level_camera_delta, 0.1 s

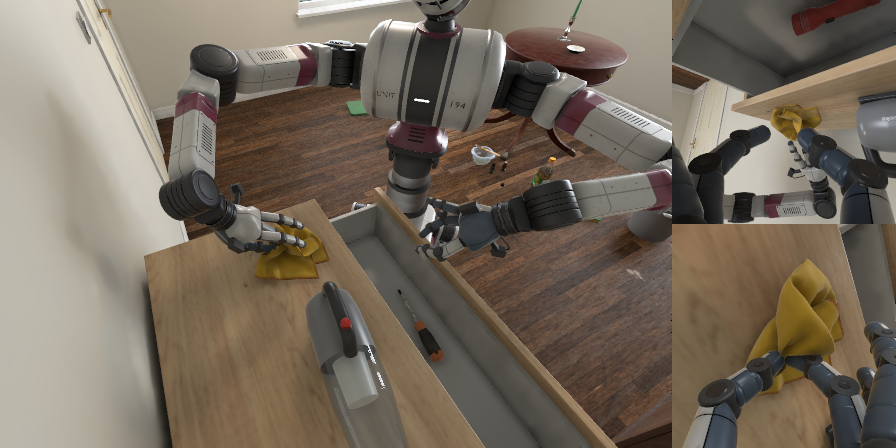R -148 585 488, 41 88 26, 90 -44 6, 0, tips 0 -9 145, 23 78 145, 0 8 147, -23 77 145. L 185 537 462, -73 64 24, -31 0 -95, 24, tips 0 22 145, 23 -103 129, 0 -20 146, -23 -101 131. Camera 826, 0 73 69, 100 0 0

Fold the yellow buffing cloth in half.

R486515498501500487500t500527483i500500500m500459469r500500500 L500500500500500500501t500500501i500500500m500500500r500497497
